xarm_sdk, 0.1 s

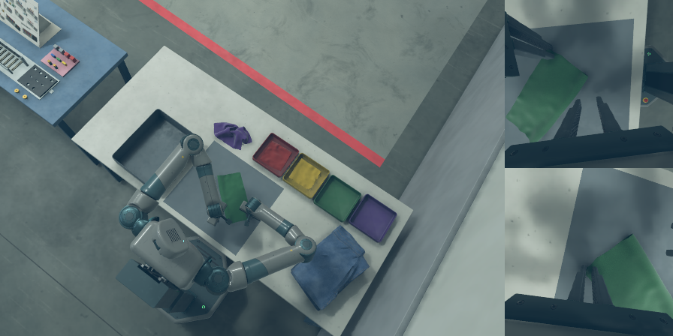R 476 -147 814, 0 4 -100, -10 99 4, 14. L 365 -17 858, 10 1 -99, -99 -10 -10, 37. Base. Camera 24 -356 2976, 30 16 -94, 58 -81 5
right.set_servo_cartesian([475.9, -147.4, 813.6, 177.8, 0.0, -174.1])
right.set_gripper_position(94)
left.set_servo_cartesian([364.9, -16.5, 858.2, -174.1, -0.1, -84.0])
left.set_gripper_position(248)
base.move(0.0, 0.0, 0.0)

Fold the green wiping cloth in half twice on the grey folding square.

right.set_servo_cartesian([476.3, -151.1, 811.6, 177.7, 0.0, -174.1])
right.set_gripper_position(114)
left.set_servo_cartesian([365.0, -16.8, 858.1, -174.1, 0.0, -84.0])
base.move(0.2, -0.2, 0.0)
